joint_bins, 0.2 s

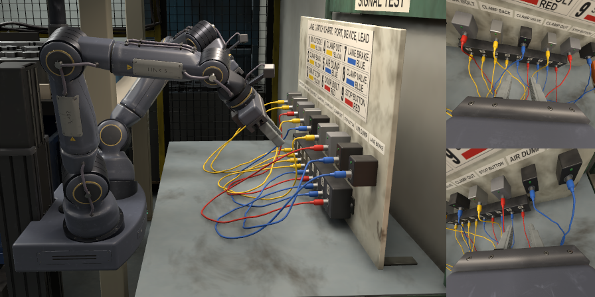R joints -15 2 -21 92 0 46 -7, 527 -290 236, 65 20 -74, 1 -97 -26, 32. L joints 4 34 74 86 -75 82 71, 499 0 273, 65 -11 -75, 0 -99 14, 37. Torso joints 380. Base. Camera 361 -1406 532, 4 96 -28, 100 -4 0

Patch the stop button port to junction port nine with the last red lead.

115 113 140 131 87 143 160 81 163 107 147 142 144 127 111 85 128 128 128 128
